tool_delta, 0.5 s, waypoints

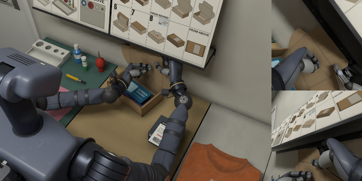R 81 887 935, -62 20 76, 40 -76 52, 17, tips 15 24 125, 15 70 126, 7 43 74, -10 40 66, -21 39 59. L 41 959 954, 98 0 20, 20 0 -98, 0, tips 13 -44 124, 17 -52 125, 7 -45 63, -10 -43 56, -22 -42 51. Base. Camera 1135, -2 76 65, 100 2 0

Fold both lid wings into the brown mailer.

R500499501500500500499t500500500i500500500m500500500r500500500l500500500 L499500500t504480491i503520490m500501501r500500500l501501500 B500500500
